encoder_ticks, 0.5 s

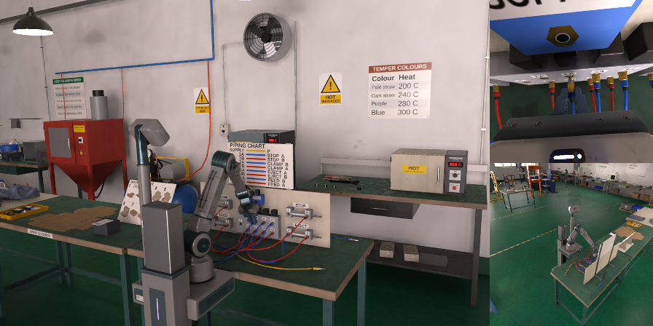R joints 19 24 27 112 -35 21 32, 622 20 936, 48 0 -88, 0 -100 0, 14. Torso joints 455. Base. Camera -1316 -1062 1625, 85 50 -16, 50 -87 -3
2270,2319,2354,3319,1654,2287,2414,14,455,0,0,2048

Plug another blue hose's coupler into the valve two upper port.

2263,2333,2349,3298,1650,2292,2415,0,455,0,0,2048
